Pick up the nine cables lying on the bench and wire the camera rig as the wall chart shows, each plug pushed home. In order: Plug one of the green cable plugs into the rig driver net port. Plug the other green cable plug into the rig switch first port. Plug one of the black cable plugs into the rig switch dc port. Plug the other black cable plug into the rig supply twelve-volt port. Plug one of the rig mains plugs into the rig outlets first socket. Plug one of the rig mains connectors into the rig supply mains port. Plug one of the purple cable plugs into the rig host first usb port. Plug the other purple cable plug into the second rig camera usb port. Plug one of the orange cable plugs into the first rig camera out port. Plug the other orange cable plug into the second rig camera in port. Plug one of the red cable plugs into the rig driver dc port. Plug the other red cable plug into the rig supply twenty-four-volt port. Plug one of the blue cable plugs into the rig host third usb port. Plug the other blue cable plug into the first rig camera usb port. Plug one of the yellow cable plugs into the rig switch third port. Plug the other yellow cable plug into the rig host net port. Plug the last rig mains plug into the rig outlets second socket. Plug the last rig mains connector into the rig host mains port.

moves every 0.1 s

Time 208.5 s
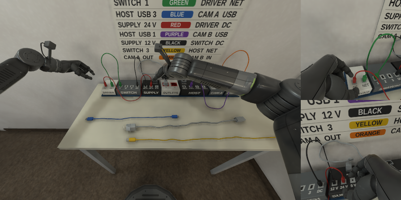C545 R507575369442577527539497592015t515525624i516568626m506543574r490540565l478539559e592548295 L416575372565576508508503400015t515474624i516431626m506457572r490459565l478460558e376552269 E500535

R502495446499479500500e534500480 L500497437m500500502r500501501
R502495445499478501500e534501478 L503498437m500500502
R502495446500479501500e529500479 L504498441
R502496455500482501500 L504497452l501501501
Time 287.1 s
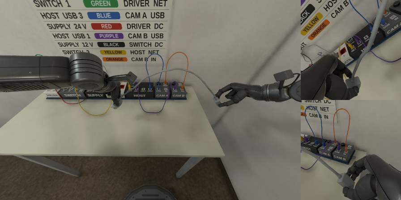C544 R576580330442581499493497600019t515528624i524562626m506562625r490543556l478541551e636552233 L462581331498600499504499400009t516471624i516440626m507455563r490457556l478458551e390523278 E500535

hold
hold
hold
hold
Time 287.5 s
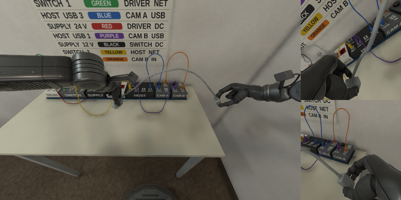C544 R577581330441581499493497600019t515528624i524562626m506562625r490543556l478541551e635552232 L463581331497600499503499400009t516471624i516440626m507455563r490457556l478458551e390523278 E500535

hold
hold
hold
R494499500 L498498501501497499500
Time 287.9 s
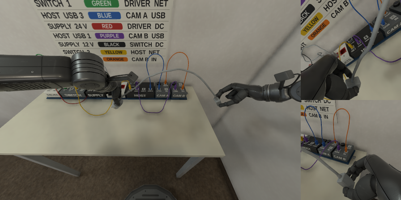C544 R577581330442581499493497600019t515528624i524562626m506562625r490543556l478541551e636552233 L463581331498600499503499400009t516471624i516440626m507455563r490457556l478458551e391523278 E500535

R488500501500500501500 L496496504502494498500
R479500503500501503500 L494494508504488496500
R473500505499501504500 L493493512506484495500
R468500505499501504500 L493493514507482494500
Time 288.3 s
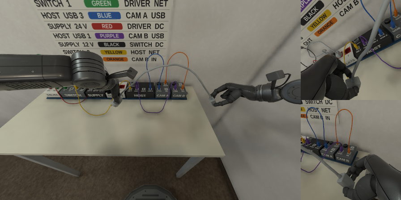C544 R570581331439579499494497600019t515528624i524562626m506562625r490543556l478541551e635551236 L462580334502600503517503402009t516471624i516440626m507455563r490457556l478458551e391523279 E500535

R466500505499501504500 L493493514507482494500
R466501503500501504500 L493493514507482494500
R465500503500501504500 L493492513507481494500e507496504
R465501504500501504500 L493491514507481494500e506496504
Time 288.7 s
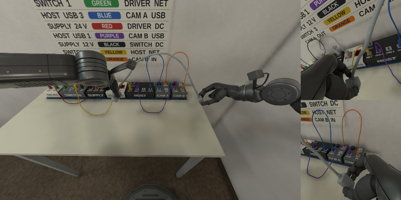C544 R558582333435576499495498600019t515527624i524562626m506562625r490543556l478541551e634549243 L459577341508599514541509409009t516471624i516440626m507455563r490457556l478458551e393523280 E500535

R465501504499501504500 L493491514507481494500e506496504
R466501504499501504500 L493491514507481494500e507497505
R466501505500501504500 L493492513507481494500
R466501506500501504500e489493526 L493491512507482494500
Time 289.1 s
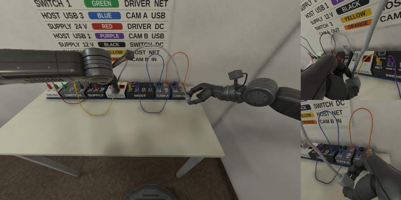C544 R544583335431572499497499600019t515527624i524562626m506562625r490543556l478541551e631547252 L457574347511596525564513424009t516471624i516440626m507455563r490457556l478458551e396521282 E500535

R467502507500501505500e488491525 L493492511507482494500
R466501506500501505500e487495526 L494492512507481494500
R466500505500501504500e487497525 L495491512507481494500
R466502503499501504500e487500525 L495494512506481494500
